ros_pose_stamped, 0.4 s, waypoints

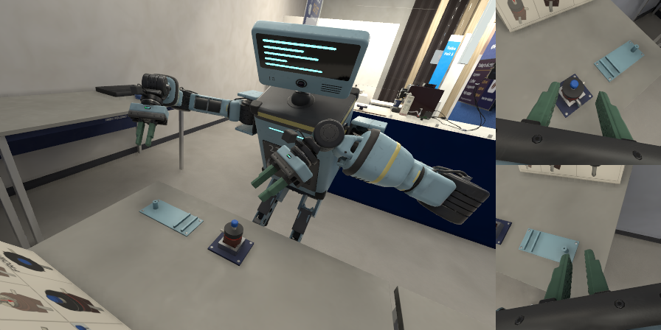R 573 -312 197, 53 41 -74, 60 -80 -1, 19. L 521 98 189, 56 -45 -70, -63 -78 0, 50. Base. Camera 947 310 486, -77 -46 -44, -57 81 13
right_pose: {position: {x: 0.5733, y: -0.3123, z: 0.1974}, orientation: {x: -0.885, y: -0.294, z: -0.341, w: 0.117}}
right_gripper: {position: 0.0186}
left_pose: {position: {x: 0.5207, y: 0.0984, z: 0.1890}, orientation: {x: 0.870, y: -0.306, z: 0.366, w: 0.128}}
left_gripper: {position: 0.0497}
base: {forward: 0.0000, left: 0.0000, turn_left: 0.000}

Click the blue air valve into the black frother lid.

finished: true
